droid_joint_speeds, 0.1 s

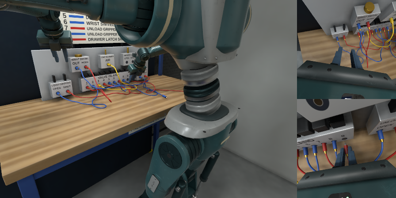R joints 71 34 -96 94 38 -63 76, 564 -136 51, 56 0 -83, 1 -100 0, 11. L joints 103 74 -104 118 81 -55 21, 488 285 228, 50 -24 -83, -43 -90 0, 26. Torso joints 482. Base. Camera -289 499 345, 68 -63 -38, -67 -74 3

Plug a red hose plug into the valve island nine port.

[0.00, -0.06, 0.02, -0.15, 0.05, 0.06, -0.09, 1.00, 0.00, 0.00, 0.00, 0.00, 0.00, 0.00, 0.00, 0.76, 0.000, 0.000, 0.000, 0.00]
